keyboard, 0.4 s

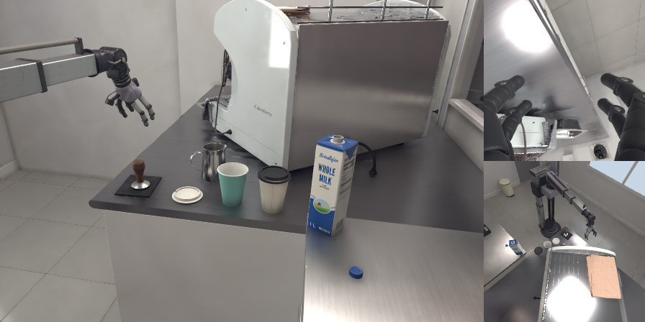R -376 434 1321, 15 91 39, -83 -10 55, 94, tips 18 -57 147, 18 53 147, -18 53 147, -18 -53 147. Camera 519, 1 42 91, 100 -2 0

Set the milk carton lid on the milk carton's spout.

> d62 r42 s87 i20 e24 j5 x29 thumb 0 11 0 index 0 -15 0 middle 0 -15 0 ring 0 15 0
